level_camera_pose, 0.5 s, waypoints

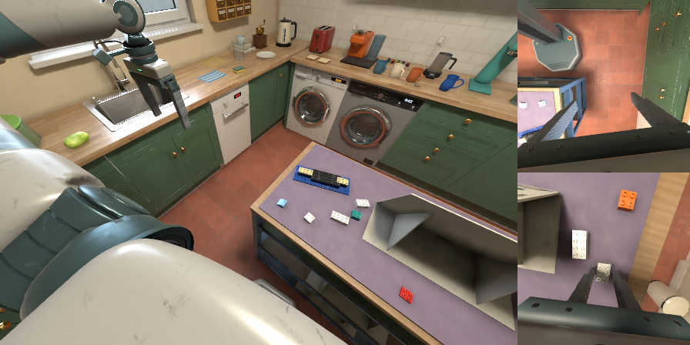R 840 626 -89, -1 100 0, 82 1 -58, 44. L -289 325 498, 0 100 0, -86 0 51, 128. Base. Camera 1530, 0 77 63, 100 0 0
R710656228499600500582501442044 L428581375500600500414500551128 B500500500

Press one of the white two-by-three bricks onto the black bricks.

R710660228500600500582500442044
